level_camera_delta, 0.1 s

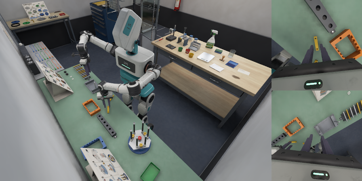R -443 824 1054, 0 100 0, 2 0 100, 37. L -263 1025 818, -1 100 0, -99 -1 -14, 29. Base. Camera 1935, 0 71 70, 100 0 0

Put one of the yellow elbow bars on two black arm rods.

R500500500 L501512499 B500500500
